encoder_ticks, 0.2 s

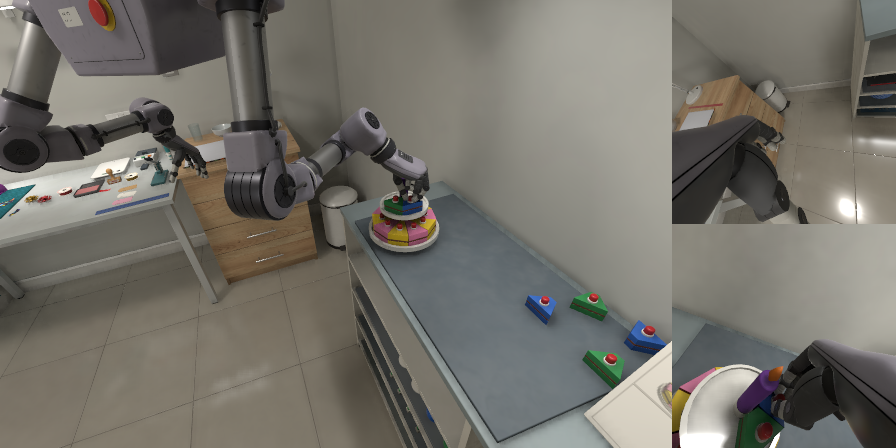R joints -27 7 114 -33 -75 79, 280 -400 162, 4 -4 -100, 35 -94 5, 6, tips 15 35 125, 21 57 126, 5 55 125, -12 42 56, -28 41 51. L joints -46 13 135 6 -72 6, 167 305 173, -33 4 -94, -94 5 34, 96, tips 15 12 123, 26 -105 124, 5 -106 125, -16 -106 122, -40 -102 103. Torso joints 679. Base. Camera -419 -599 604, 69 43 -58, 46 -88 -11
1739,2123,3340,1676,1197,2949,6,15,35,125,21,57,126,5,55,125,-12,42,56,-28,41,51,1526,2192,3588,2113,1233,2114,96,15,12,123,26,-105,124,5,-106,125,-16,-106,122,-40,-102,103,679,0,0,2048

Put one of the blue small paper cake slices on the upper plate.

1739,2123,3340,1676,1197,2949,7,15,34,125,21,57,126,5,56,125,-12,42,56,-28,41,51,1526,2192,3588,2113,1233,2114,96,15,12,123,26,-105,124,5,-106,125,-16,-106,122,-40,-102,103,679,0,0,2048
